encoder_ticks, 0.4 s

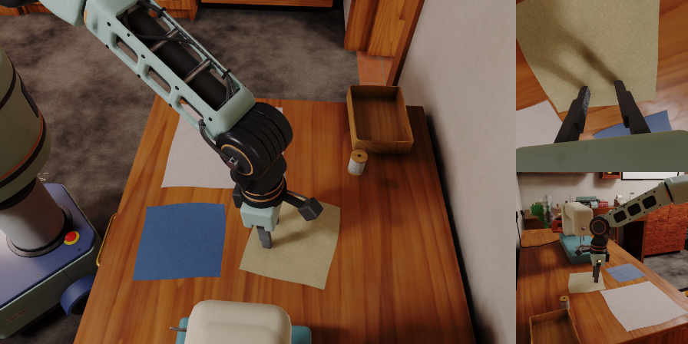R joints 59 69 -18 51 22 56 -21, 336 -697 0, 6 -9 -99, -82 -57 0, 36. Torso joints 59. Camera 95 -955 633, 39 47 -79, 76 -65 -1
2722,2838,1842,2629,2294,2686,1809,36,59

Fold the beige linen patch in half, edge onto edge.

2724,2827,1846,2664,2267,2725,1752,38,59
